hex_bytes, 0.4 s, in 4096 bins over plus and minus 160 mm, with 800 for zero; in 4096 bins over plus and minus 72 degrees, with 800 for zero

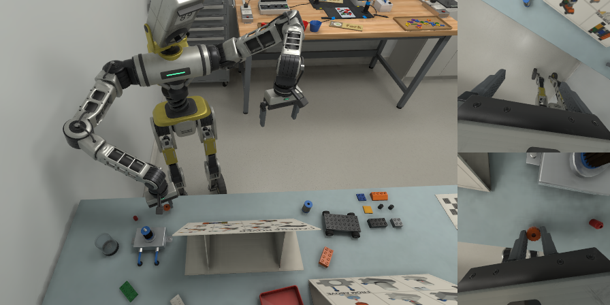R -261 924 475, 0 100 0, -91 0 -41, 27. L 168 614 652, 0 100 0, -95 0 -30, 110. Base. Camera 958, -1 77 63, 100 1 0

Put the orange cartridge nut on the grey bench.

7FC8088B5800800800E0E800800800800800800000800800800
